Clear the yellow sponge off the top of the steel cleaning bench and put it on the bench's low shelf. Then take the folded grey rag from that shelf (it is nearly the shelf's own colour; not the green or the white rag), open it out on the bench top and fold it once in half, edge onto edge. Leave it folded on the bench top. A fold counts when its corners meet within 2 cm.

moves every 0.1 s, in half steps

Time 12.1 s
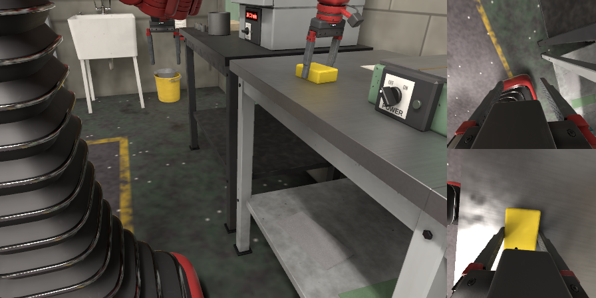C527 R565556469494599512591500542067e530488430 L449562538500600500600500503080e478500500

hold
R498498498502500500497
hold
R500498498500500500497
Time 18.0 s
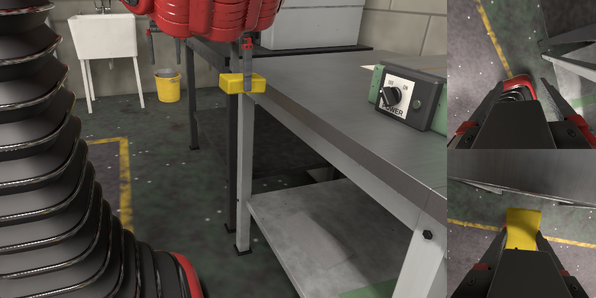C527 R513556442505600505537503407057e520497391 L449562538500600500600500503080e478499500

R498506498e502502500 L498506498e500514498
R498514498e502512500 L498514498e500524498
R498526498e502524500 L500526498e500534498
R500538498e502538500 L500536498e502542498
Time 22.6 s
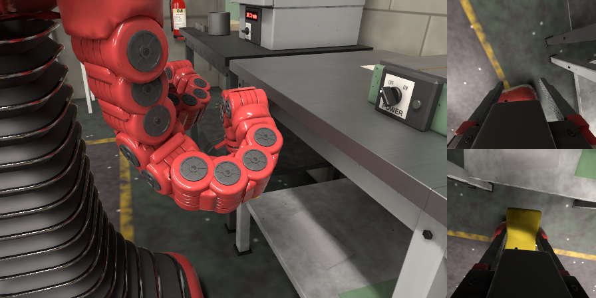C527 R513634441505600505537503407057e520574391 L449641538500600500600500503080e478579500

R498572498e496566498 L498570498e498566494
R500566498e498564498 L498566500e498562496
R500560498e500560500 L500560500e500560496
R500556498e500558500 L500556500e502558498
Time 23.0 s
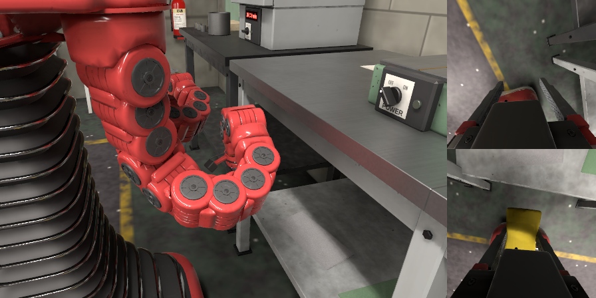C527 R513645441505600505537503407057e519584391 L449652538500600500600500503080e478589500

R498556498e500558500 L500556500e502558498
R498558500e500560500 L500558500e500558498
R498556500e500558500 L500554500e502558498
R500556500e500558500 L500556498e502558498
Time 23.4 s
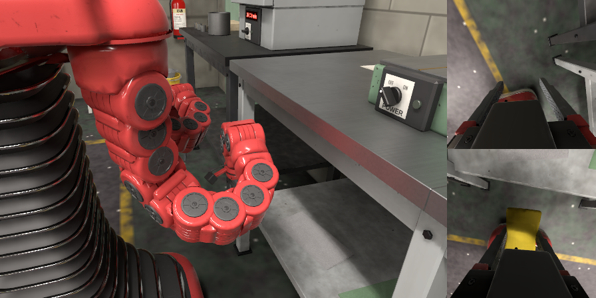C527 R512655442505600505537503407057e519594391 L449661538500600500600500503080e478598500

R500554498e502558500 L498554498e502558498
R500556498e502560500 L498556498e500560498
R500558498e500560500 L498558500e500560498
R500556500e500558500 L500556500e500558498
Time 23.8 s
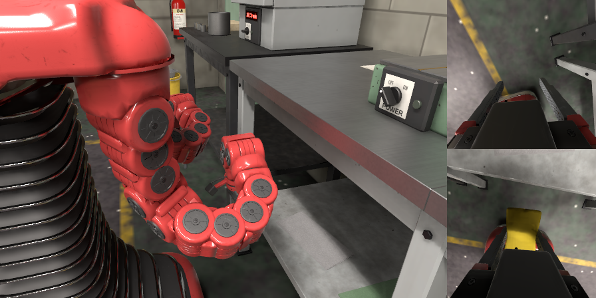C527 R513664441505600505537503407057e519603391 L449670538500600500600500503080e478607500

R500554500e500556500 L500554500e502556498
R498554500e500558500 L500554500e502556498
R498556498e500558500 L500556500e502558498
R500558498e500560500 L500556500e500558498
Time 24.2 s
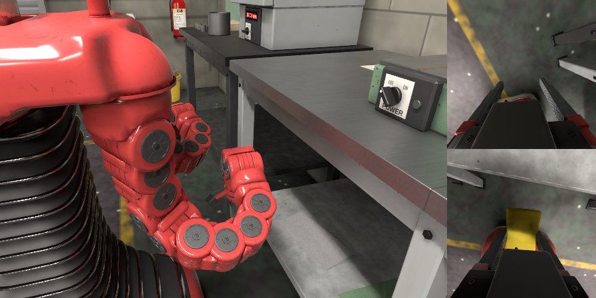C527 R512673442505600506537503407057e519612391 L449679538500600500600500503080e478616500

R500556498e500558500 L500556498e500558498
R500554500e500556500 L498554498e500556498
R498552500e502554500 L498552498e502556498
R500556500e502558500 L498554500e502558498
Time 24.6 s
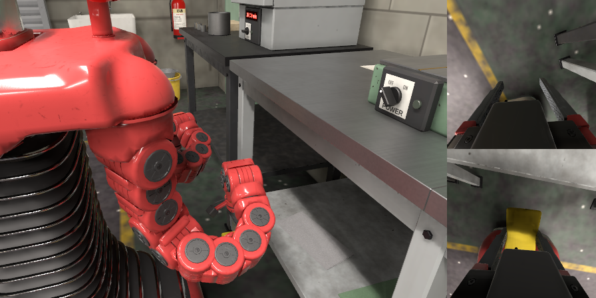C527 R513681441505600505537503407057e519621391 L449687538500600500600500503080e478625500

R500558498e502560500 L500556500e502560498
R500560498e500562500 L500558500e502562498
R500558498e500560500 L500558500e502560498
R500552500e502558502 L500554500e502558500
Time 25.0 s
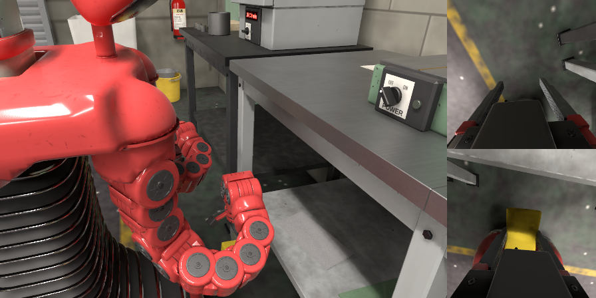C527 R513692441505600505537503407057e520631391 L449698538500600500600500503080e478635500

R500544500e504554504 L500546500e502552502
R500534500e504544504 L500534500e502542502
R500522500e502530502 L500522500e502528500
R500512500
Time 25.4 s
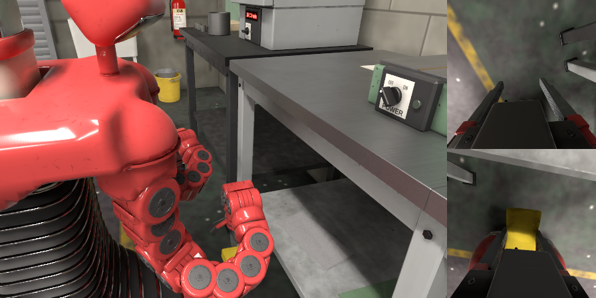C527 R513698441505600505537503407057e520638391 L449704538500600500600500503080e478642500

hold
L498502498
hold
hold
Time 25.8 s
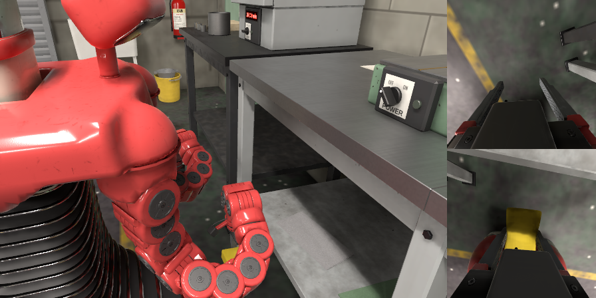C527 R513699441505600505537503407057e520639391 L449705538500600500600500503080e478643500

hold
R502498498 L500498500
R514492493502500498500
R533484488504500496500
R565470476507500490500
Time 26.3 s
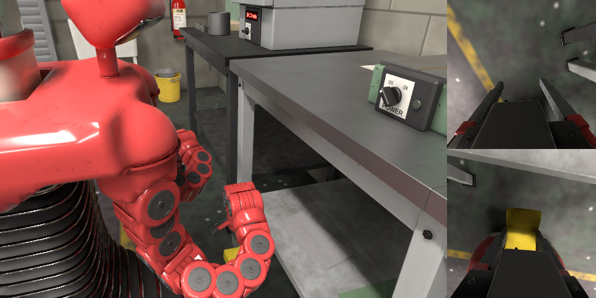C527 R515697440506600507537504407057e520638390 L449705538500600500600500503080e478643500

R594458464509500485500e520478439
R615456453509500483500
R627460448507500484500e522484432
R633472445503500488500e520494441
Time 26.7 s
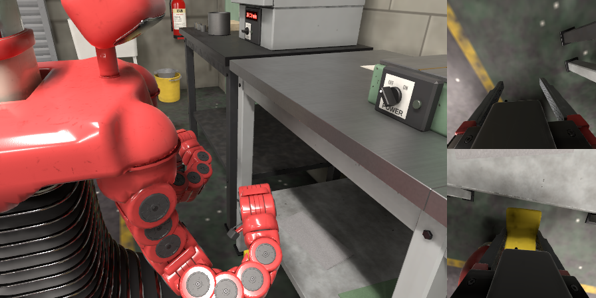C527 R530692435513599511538505407057e524634380 L449705538500600500600500503080e478643500

R635482443501500490500e521498451
R637490441497502492500e522508467
R636496439e525508476
R637498441496502494500e525516490
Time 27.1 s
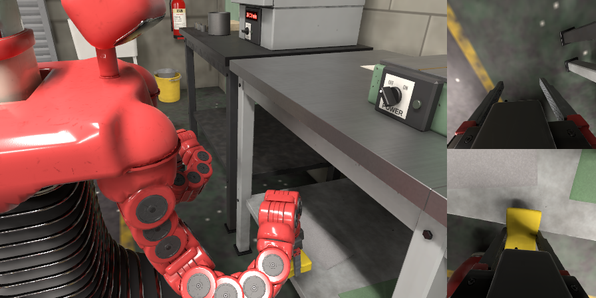C527 R555689425517598511537504407057e527635373 L449705538500600500600500503080e478642500

R633502441494500496500e526510496
R615508449e527512510 Le500504498
R591518456492500501500e523516519
R556530472492500505500
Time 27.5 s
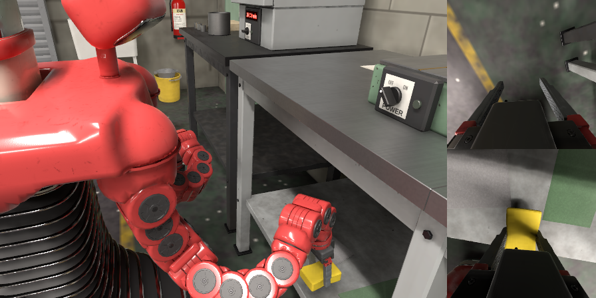C527 R571691417517598509538502407057e532637373 L449705538500600500600500503080e478642500

R527540484493502508500
R508534495
R500522500496500504523
hold
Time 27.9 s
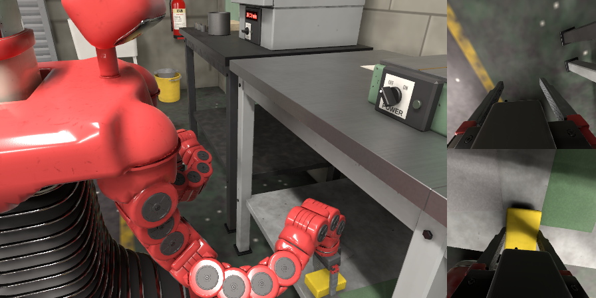C527 R575696415513599505537500407069e533640377 L449705538500600500600500503080e478642500

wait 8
R500498500
hold
hold
R502482500502500494500
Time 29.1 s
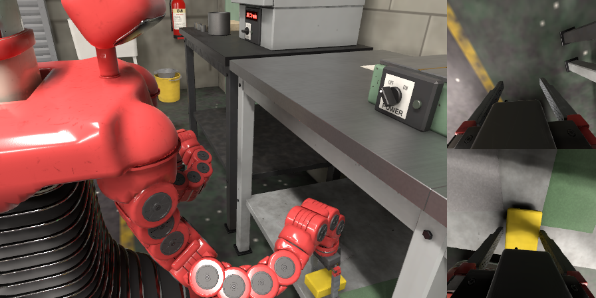C527 R575697415513599505537500407080e533640378 L449705538500600500600500503080e478642500

R504464504505500488500
R515442517507500480500
R528434536508498475497
R550450567509494477500
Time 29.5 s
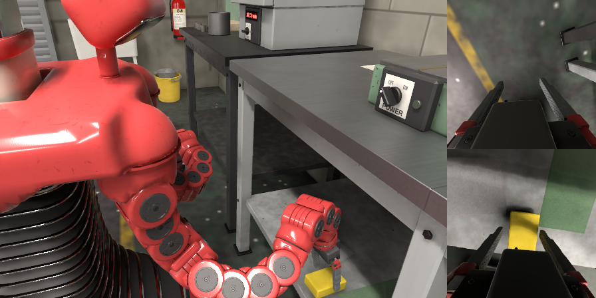C527 R577690417521597507537499407080e533637376 L449705538500600500600500503080e478642500

R570474596507492484500
R582496617507490490497
R586506625505488492500
R586508625504488494497
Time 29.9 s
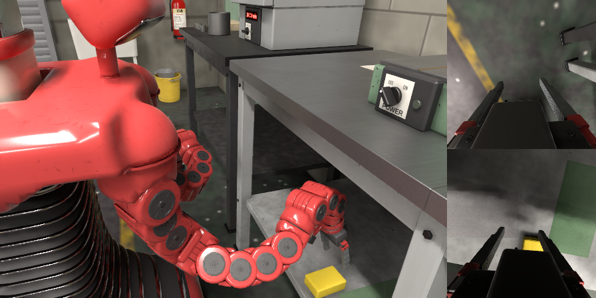C527 R589687433527595513542500409074e536636392 L449705538500600500600500503080e478642500

R582506621503488492500
R567508602502490494497
R547508577502492494500
R527506544500496494497
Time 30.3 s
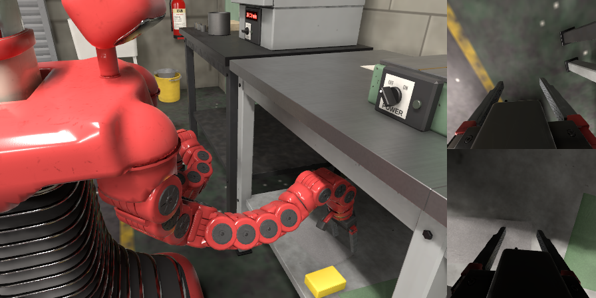C527 R601688451528595516547501412068e539631415 L449705538500600500600500503080e479642500

hold
hold
R500498500
hold
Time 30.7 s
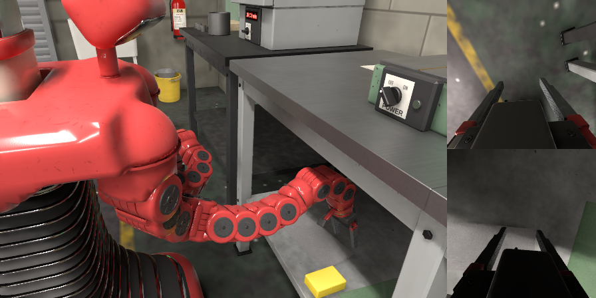C527 R602689454530594516548500412065e538631419 L449705538500600500600500503080e478642500

hold
R500506498500498500497
R502518498500498500496
R502534498
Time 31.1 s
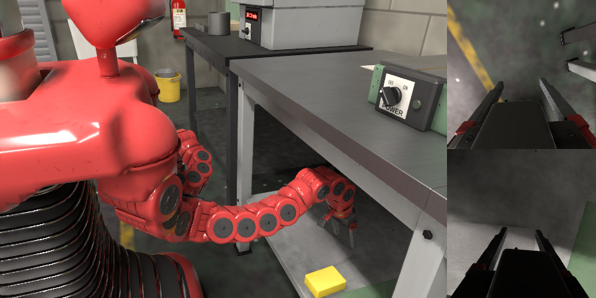C527 R602689453530594516548500412061e538631419 L449705538500600500600500503080e478642500

R502544500500498500497
R500544500
R498536500500498500497
R500524500
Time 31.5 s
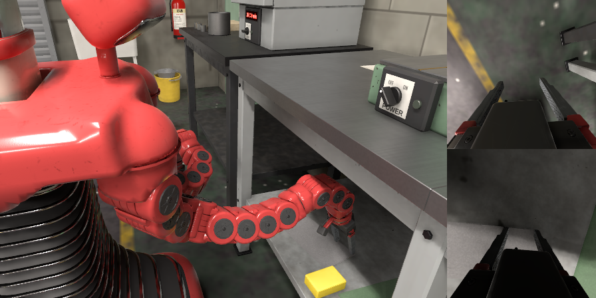C527 R602697453529594516549500413055e538635419 L449705538500600500600500503080e478642500

R500514500
hold
R500514498
hold
hold
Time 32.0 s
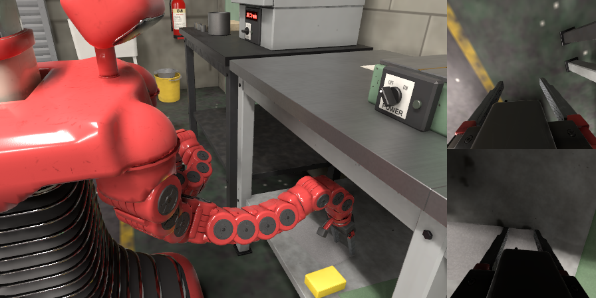C527 R602697453530594517549500413055e538635419 L449705538500600500600500503080e478642500

R500510498500500500490
R500508498500500500490
R500508498500500500490
R498508498500500500490
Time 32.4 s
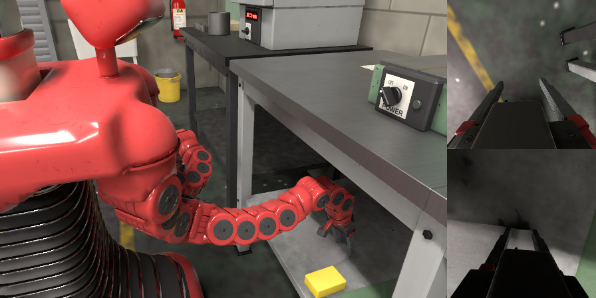C527 R603697454530594517549500413045e538635419 L449705538500600500600500503080e478642500

R498508498500500500490
R498508498500500502494
hold
R500508498498500502490
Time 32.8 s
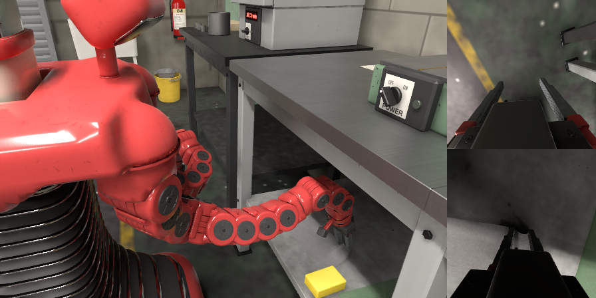C527 R602697454530594517549500413030e538635419 L449705538500600500600500503080e478642500

hold
R498508498498500500497
hold
R498508498500502500491
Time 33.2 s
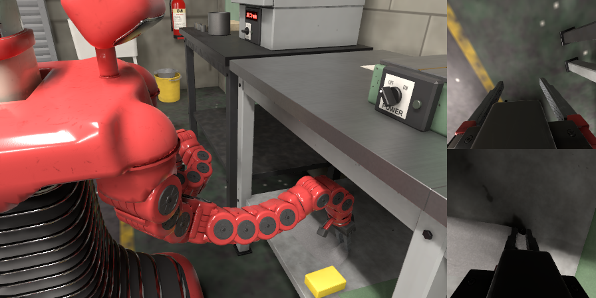C527 R603697454530594517549499413012e538635419 L449705538500600500600500503080e478642500

hold
R498508498500500502497
hold
hold
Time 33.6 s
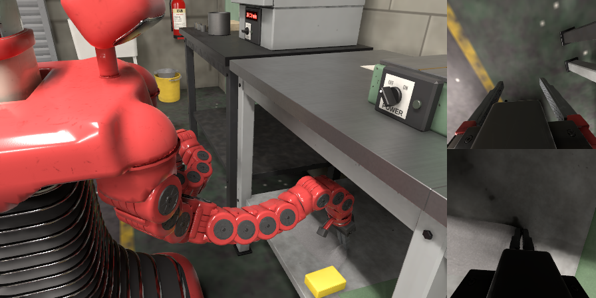C527 R603697453530594517549500413005e538635419 L449705538500600500600500503080e478642500

R498506498
R498504498
R498500498
hold
R498498500
hold
R500496500
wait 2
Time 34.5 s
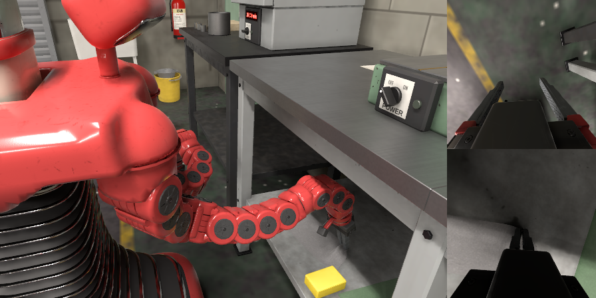C527 R602697454529594517549500413005e538635419 L449705538500600500600500503080e478642500

R500498498
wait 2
R500502500
R500506500500500498511
R500508500
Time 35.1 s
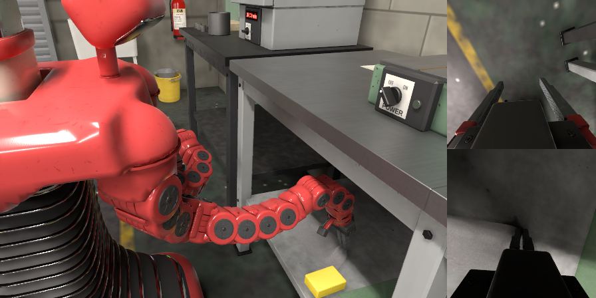C527 R602697454530594517549500413008e538635419 L449705538500600500600500503080e478642500

R498508498500500500525
hold
hold
hold
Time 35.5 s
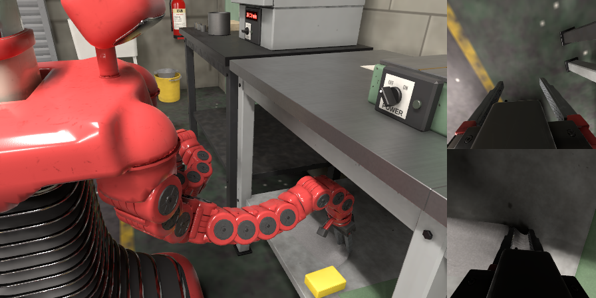C527 R603697454530594517549500413030e538635419 L449705538500600500600500503080e478642500

R498506498500500500514
hold
hold
hold
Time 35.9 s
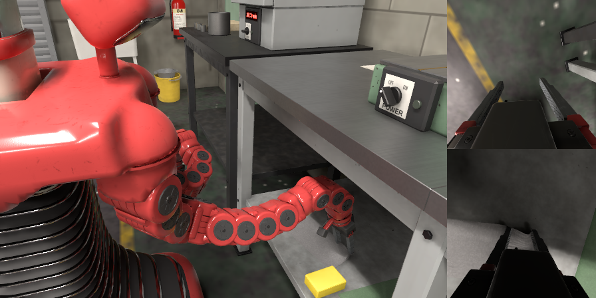C527 R602697453530594517549500413043e538635419 L449705538500600500600500503080e478642500

R498506500500500500514
hold
hold
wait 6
R498496498
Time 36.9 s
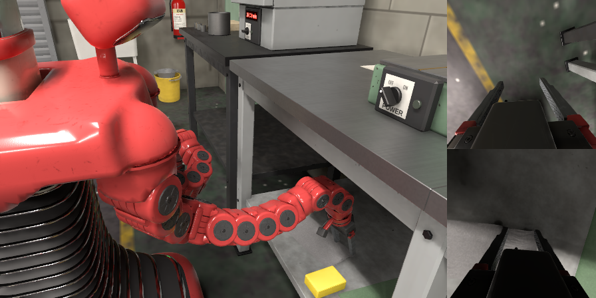C527 R603697453531594517549500413057e538636419 L449705538500600500600500503080e478642500

R498484498
R498468498
R500456498
R500464498
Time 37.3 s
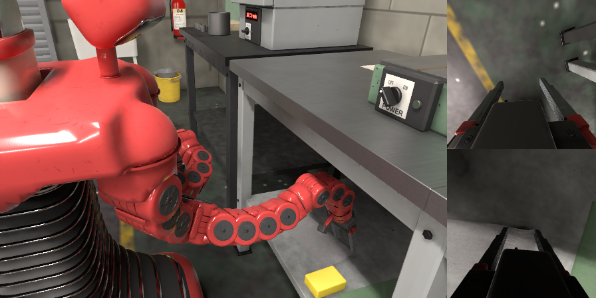C527 R602693454531594517549500413057e538634418 L449705538500600500600500503080e478642500

hold
hold
hold
R498496500
hold
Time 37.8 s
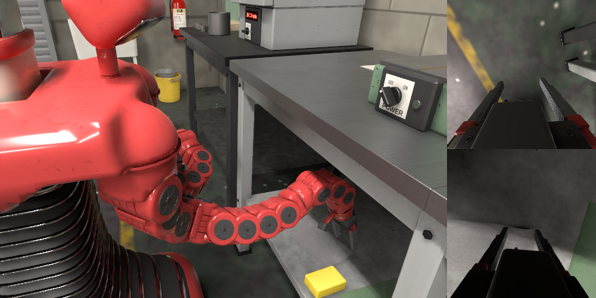C527 R602691453530594517549500413057e539633418 L449705538500600500600500503080e478642500

R498504500
R498516500
R498526500e495506510
R498530500e495510508
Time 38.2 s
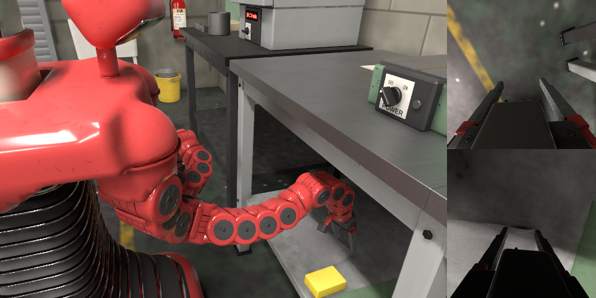C527 R602694454530594517549500413057e538634418 L449705538500600500600500503080e478642500

R498526500
R498520500500500500500
R500512500
hold
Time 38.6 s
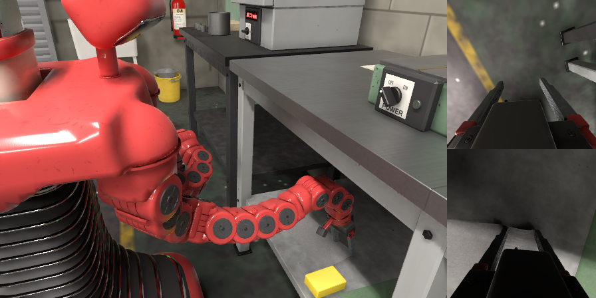C527 R602697454530594517549500413057e538635419 L449705538500600500600500503080e478642500

R500502500500500500497
R500502500500500500490
hold
R498502498500500500495
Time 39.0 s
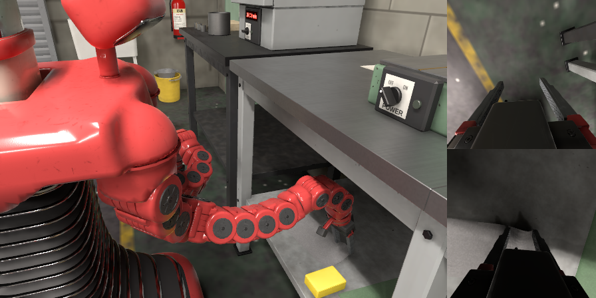C527 R602697454530594517549500413048e538635419 L449705538500600500600500503080e478642500

hold
hold
hold
R500502498500500500490
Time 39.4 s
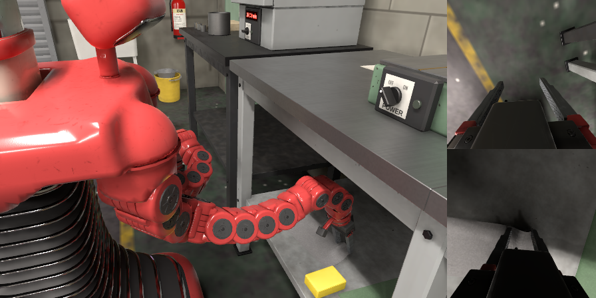C527 R602697454530594517549500413036e538635419 L449705538500600500600500503080e478642500

hold
R500502500500500500497
hold
R498502500500500500490
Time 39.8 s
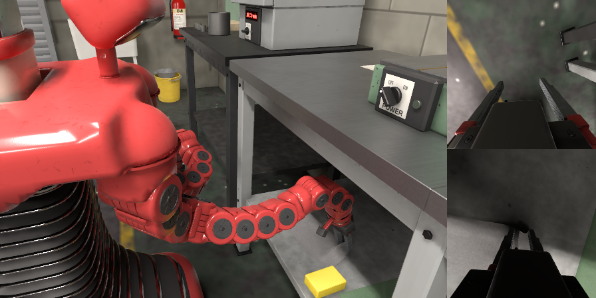C527 R602697454530594517549500413023e538635419 L449705538500600500600500503080e478642500

hold
hold
hold
R498502498500500502490
hold
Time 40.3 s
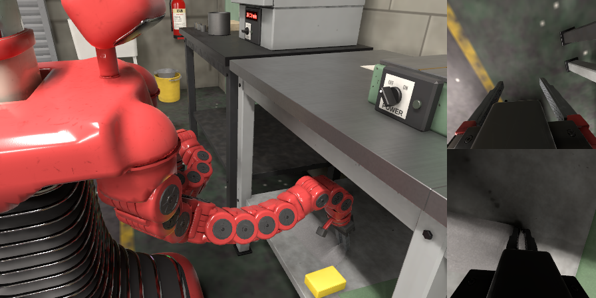C527 R602697454530594517549500413011e537635419 L449705538500600500600500503080e478642500

R500502498500500500497
hold
hold
hold
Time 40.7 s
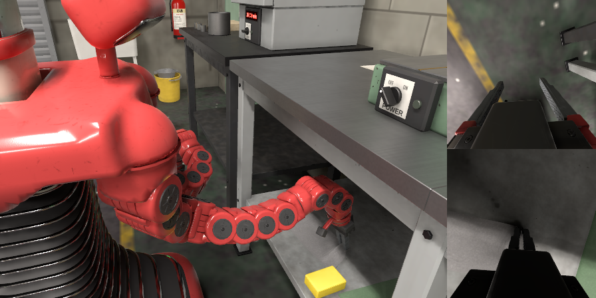C527 R602697454530594517549500413007e538635419 L449705538500600500600500503080e478642500

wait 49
R500500498
R500498498
R500496498
hold
R500496498
hold
hold
hold
R500502500
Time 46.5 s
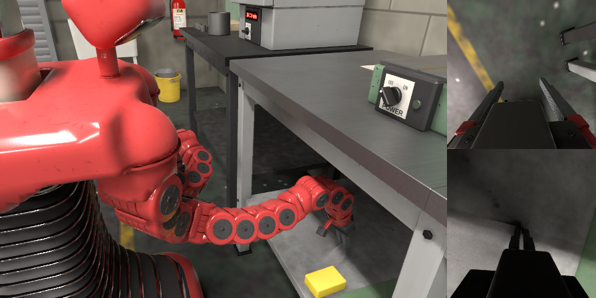C527 R602697454530594517549500413007e538635419 L449705538500600500600500503080e478642500

R500506500500500500511
R498508500
R498508498500500500525
hold
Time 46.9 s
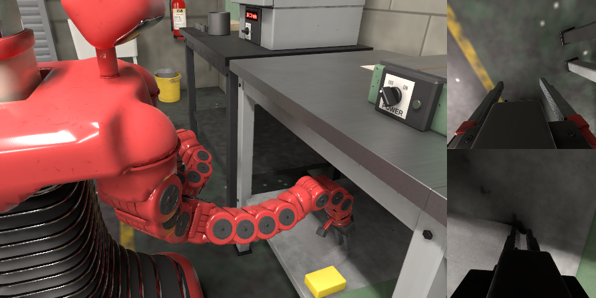C527 R602697454531594517549500413027e538635419 L449705538500600500600500503080e478642500

hold
hold
hold
hold
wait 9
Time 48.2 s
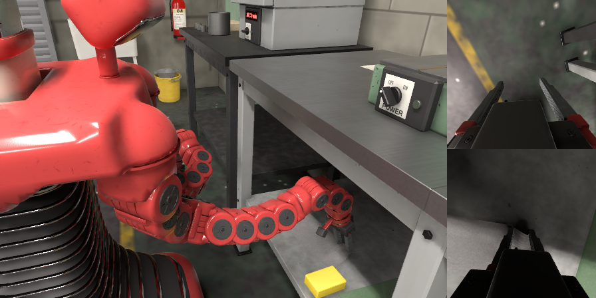C527 R602697454531594517549500413032e537635419 L449705538500600500600500503080e478642500

hold
hold
hold
hold
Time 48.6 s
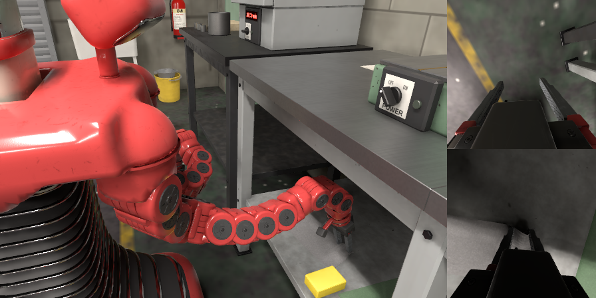C527 R602697454531594517549500413032e537635419 L449705538500600500600500503080e478642500

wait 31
R498506498498500502514
hold
hold
hold
